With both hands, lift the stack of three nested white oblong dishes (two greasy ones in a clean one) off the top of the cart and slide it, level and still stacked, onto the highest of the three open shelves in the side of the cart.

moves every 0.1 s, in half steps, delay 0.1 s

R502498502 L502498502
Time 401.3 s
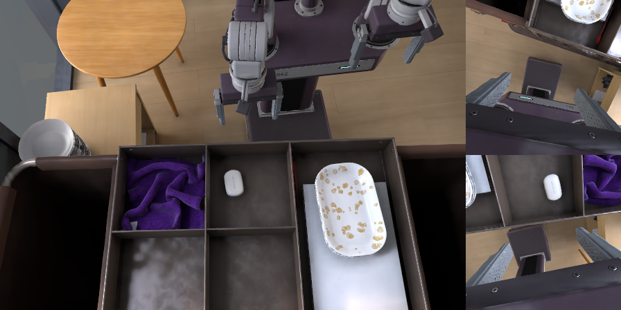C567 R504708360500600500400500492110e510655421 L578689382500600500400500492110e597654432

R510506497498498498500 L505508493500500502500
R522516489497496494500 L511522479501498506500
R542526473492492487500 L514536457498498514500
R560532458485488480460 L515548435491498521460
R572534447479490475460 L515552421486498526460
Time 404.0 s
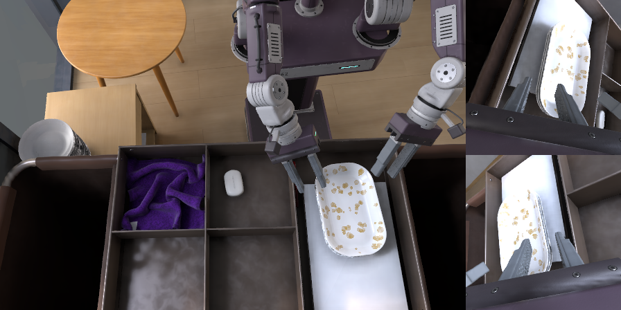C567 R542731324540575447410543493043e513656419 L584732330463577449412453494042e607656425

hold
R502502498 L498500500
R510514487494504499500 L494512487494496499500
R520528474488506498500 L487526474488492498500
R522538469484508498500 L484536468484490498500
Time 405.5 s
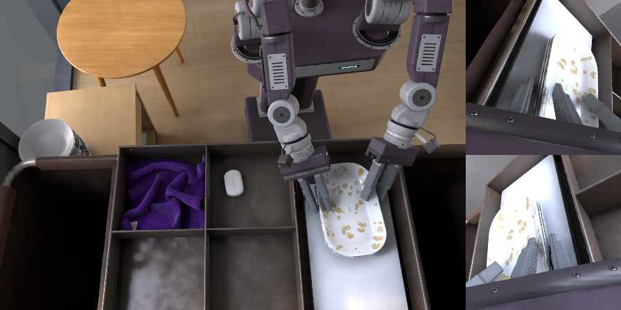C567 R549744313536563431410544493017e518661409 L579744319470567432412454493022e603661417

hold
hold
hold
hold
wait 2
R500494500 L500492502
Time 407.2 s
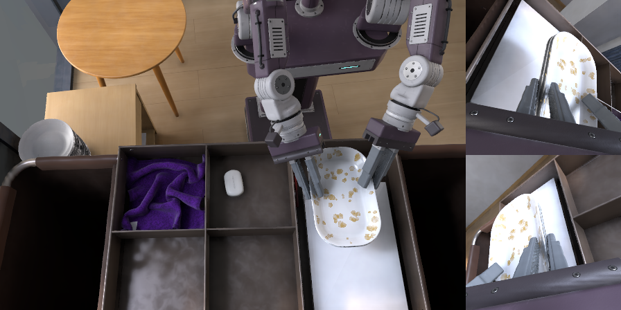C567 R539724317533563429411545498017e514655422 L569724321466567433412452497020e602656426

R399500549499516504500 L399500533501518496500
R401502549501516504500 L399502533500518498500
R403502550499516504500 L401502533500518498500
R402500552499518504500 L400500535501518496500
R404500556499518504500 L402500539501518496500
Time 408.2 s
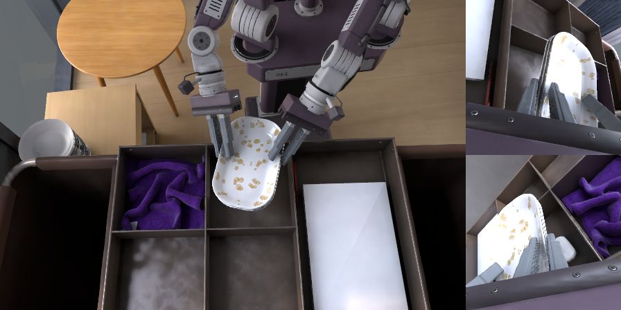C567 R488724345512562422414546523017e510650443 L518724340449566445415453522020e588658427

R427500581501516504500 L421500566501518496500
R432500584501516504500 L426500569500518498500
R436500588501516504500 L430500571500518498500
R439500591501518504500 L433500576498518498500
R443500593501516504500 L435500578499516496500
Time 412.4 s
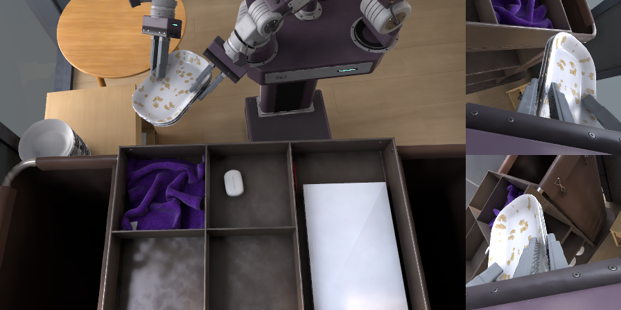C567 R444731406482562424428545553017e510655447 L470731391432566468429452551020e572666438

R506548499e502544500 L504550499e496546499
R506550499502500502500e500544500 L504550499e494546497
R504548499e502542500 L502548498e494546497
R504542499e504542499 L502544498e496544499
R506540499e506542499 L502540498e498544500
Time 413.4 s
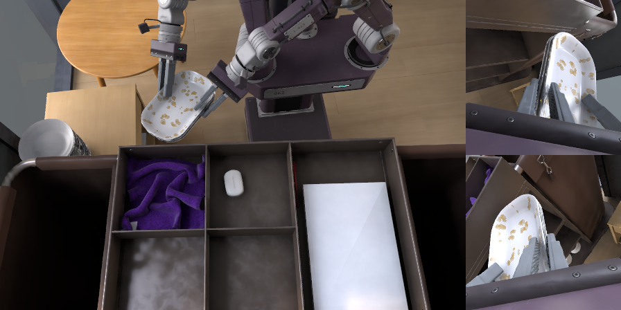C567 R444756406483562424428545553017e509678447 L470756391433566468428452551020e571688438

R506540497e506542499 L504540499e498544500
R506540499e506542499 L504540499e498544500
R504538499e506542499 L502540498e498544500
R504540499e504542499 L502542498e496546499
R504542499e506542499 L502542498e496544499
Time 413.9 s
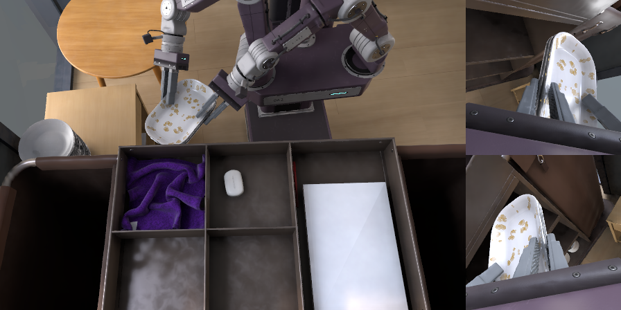C567 R444765406483562424428545553017e509689447 L470765391433566468429452551020e571699438

R506540499e506542499 L502540498e498544500
R504540499e506542499 L502540498e498544500
R504538499e506542499 L502540498e498544500
R504540499e506542499 L502540498e498544500
R506538499e508542499 L504538499e498544500
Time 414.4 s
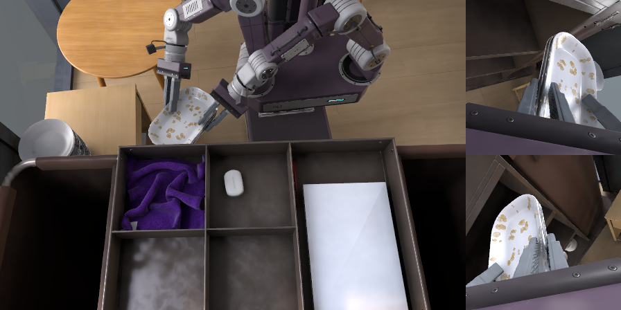C567 R444778406483562424428545553017e509700447 L470778391433566468429452551020e571711438

R506540499e506542499 L504540499e498544500
R504540499e506542499 L502540498e498544500
R504542499e504542499 L502542498e496546499
R504540499e506542499 L502540498e498544500
R504540499e506542499 L502540498e498544500
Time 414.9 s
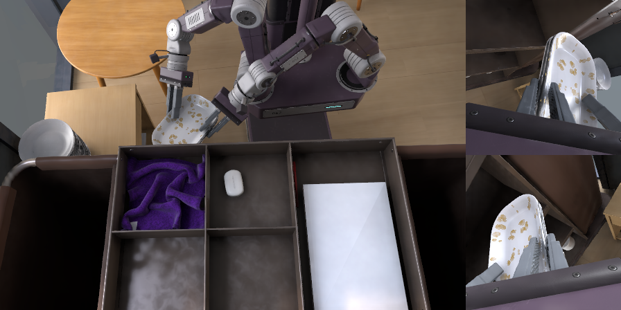C567 R444789406483562424428545553017e509711447 L470789391433566468428452551020e571722438

R504540499e506542499 L502540498e498544500
R504540497e506542499 L502540498e498544500
R504538497e508542499 L502540498e498544500
R506538499e508542497 L502538498e498544500
R506534499e510542497 L502532498e500542500
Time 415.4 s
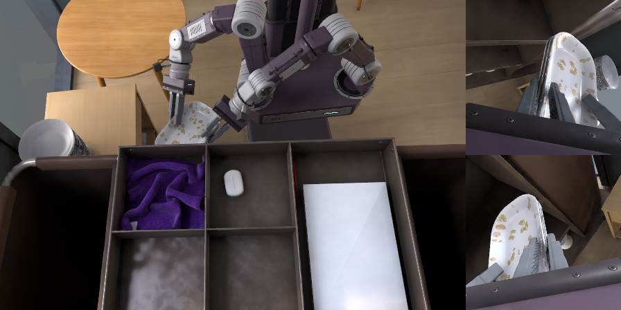C567 R444800406483562424428545553017e509722447 L470800391433566467428452551020e571733438

R506526499e512540498 L502526498e500540500
R504516499e510528497 L502518498e500528500
R504508499e506514499 L502510498e498514500
hold
hold
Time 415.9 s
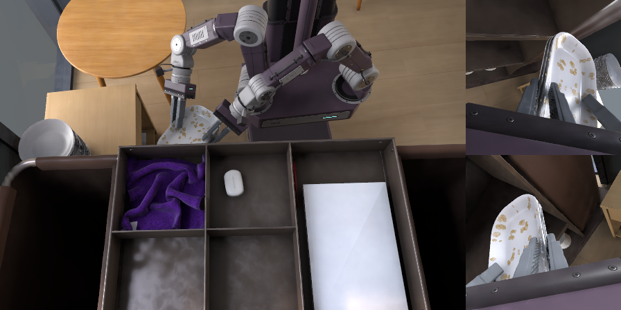C567 R444805406482562424428545553017e510731447 L470805391432566468429452551020e572741438

hold
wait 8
R515500478502492502500 L516500484498494498500
R526502453502484502500 L533502468498486498500
R540504427502476502500 L549504450499478496500
R549506408499470504500 L559506437499472496500
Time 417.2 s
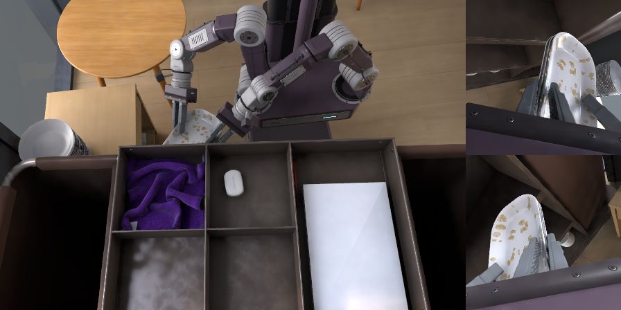C567 R447806400488563423425545548017e510730447 L474806387435566463425452546020e573740438

R554506398499466504500 L564506432498470498500
R556506397499466504500 L564508432498468498500
R556506398499466504500 L561506434499468496500
R556504398498468502500 L559506433499470496500
R556504400498468502500 L557506435499470496500
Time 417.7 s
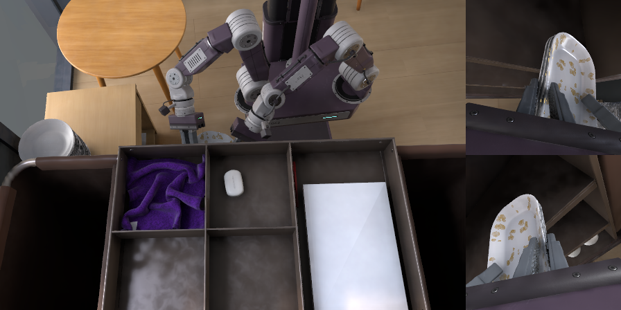C567 R460808374511563423414545525017e505731444 L490808370449567446415453522020e576739437

R556504400497468504500 L555508435498472498500
R552504400497472504500 L550508430498474498500
R546506397497476504500 L542508425499478496500
R536506396498480502500 L533508416499484496500
R526506395496486501500 L522510410501488496500
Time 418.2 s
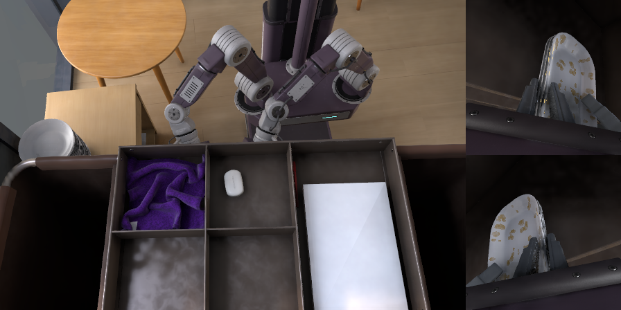C567 R472811348530563429411545503017e495734433 L502810351464567435412453500020e575741432

R517506405 L514510413
R509504418 L506508422
R504502436 L502504438
R504502452 L500504454
R504504468497500504500 L502506470
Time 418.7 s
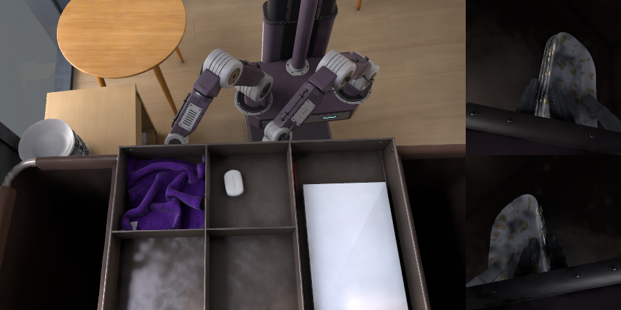C567 R474813327533563429411545499017e489740419 L504813331467567434412453496020e571750420

R505506480 L502510482
R503506490 L501510492498502498500
R504506497 L500508498
L502504500
R506502501
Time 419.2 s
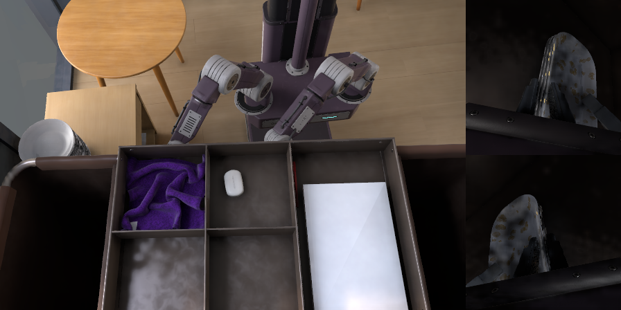C567 R474815323532562428411545498017e487743415 L504815327467566433412453497020e570753417

hold
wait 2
R504502501502498502525 L502502502503502496522
hold
R504502501
L506500501500500498500
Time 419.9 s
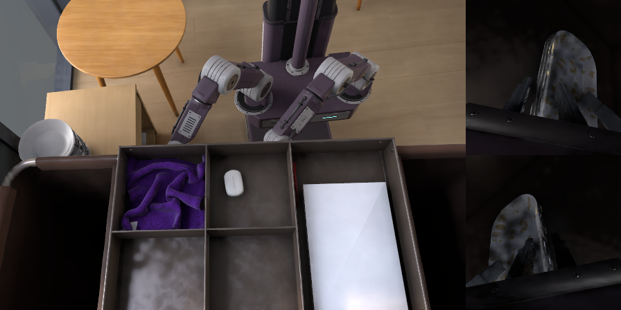C567 R474816322533562429411545498042e487743415 L504816327467567434412453498042e569753416

R501494508 L507494507
R495484522 L509484521
R489474539 L513474538
R482462556 L521464557
R482462572 L520462573
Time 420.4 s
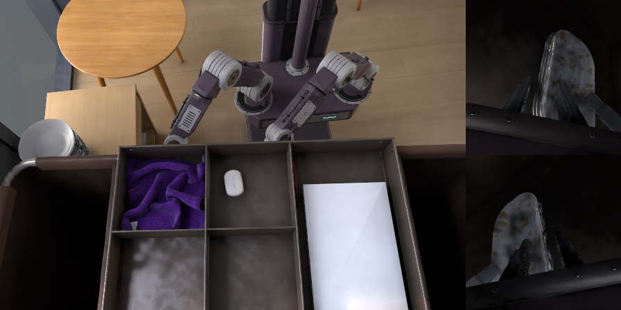C567 R472812328532562429410544498042e488741418 L506812332467567433411454498042e571750420

R488472591 L516472591
R494484604 L508486604
R498492609 L504494609
R500498605 L502498605
R502500589 L502500589
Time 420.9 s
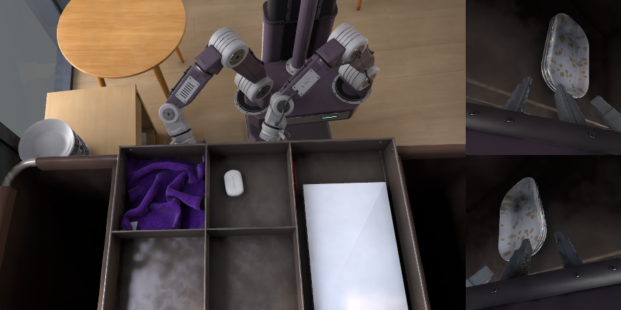C567 R469807352532562428410544498042e493735432 L508807357467566433411454498042e579739435

R503500565 L503502567
R503500535 L503502535
L502502512
hold
hold
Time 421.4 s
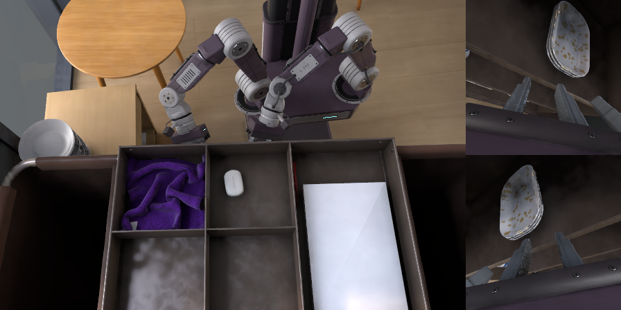C567 R470807364532562429410544498042e497733438 L508807368467567433411454498042e582736441

hold
hold
hold
R502500498 L502500498
hold
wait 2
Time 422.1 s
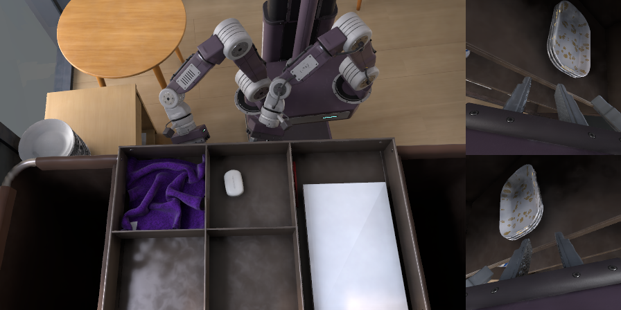C567 R470807364532563429410544498042e496733438 L508807368467567433411454498042e582736441

hold
hold
hold
hold
hold
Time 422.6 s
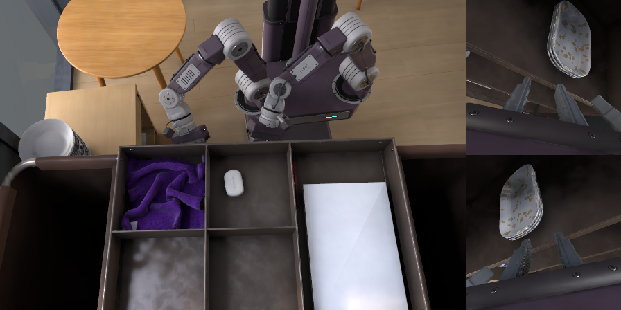C567 R470807364532563429410544498042e496733438 L508807368467567433411454498042e582736441

hold
hold
hold
hold
hold
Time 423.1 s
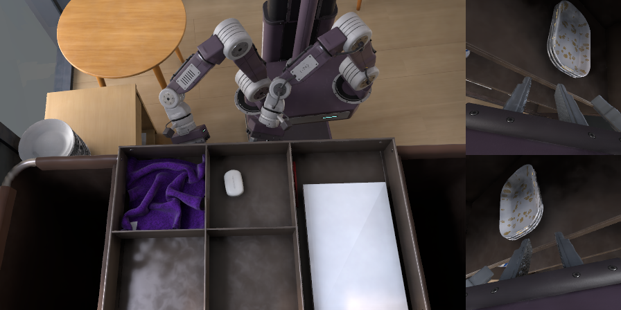C567 R470807364532563429410544498042e496733438 L508807368467567433411454498042e582736441

done
